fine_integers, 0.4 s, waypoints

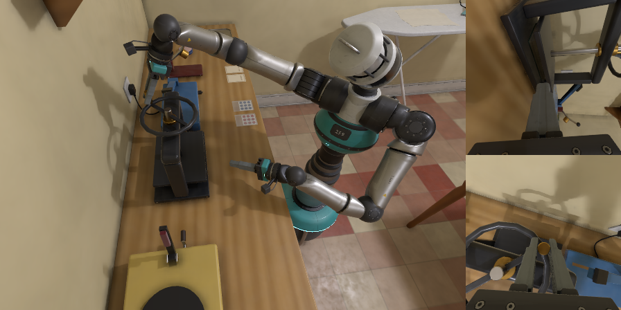R 458 -539 1112, 38 -25 -89, -54 -84 1, 18. L 364 -261 883, 26 -94 -20, 5 -20 98, 0. Camera 795 58 1635, -49 -36 -79, -61 79 1
45787,-53920,111150,28097,-8202,6775,1783,36370,-26135,88323,17658,2278,1972,0

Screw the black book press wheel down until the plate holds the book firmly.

37804,-48575,111071,28291,-8171,6135,1452,36350,-26110,88333,17655,2284,1983,24
